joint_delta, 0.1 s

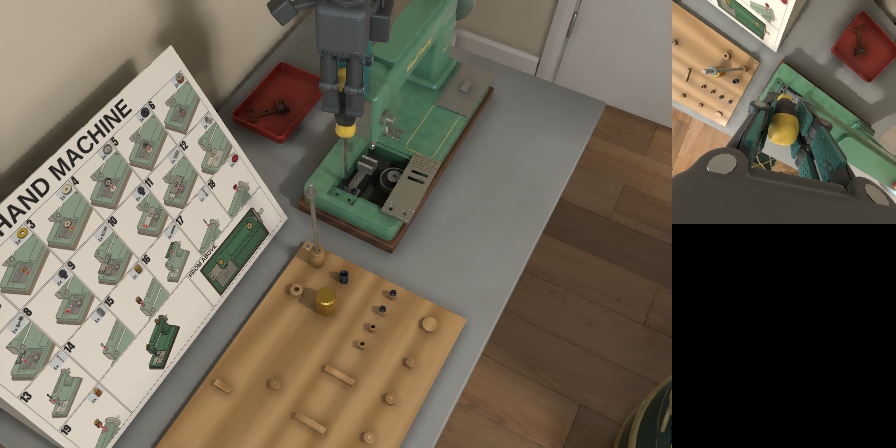R joints 122 9 50 66 134 76 35, 903 9 232, 0 1 -100, 8 -100 -1, 27. Torso joints 527. Base. Camera 727 605 840, 17 -54 -82, -96 -29 -1

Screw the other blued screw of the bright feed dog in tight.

R519480451499545483754473 B500500500
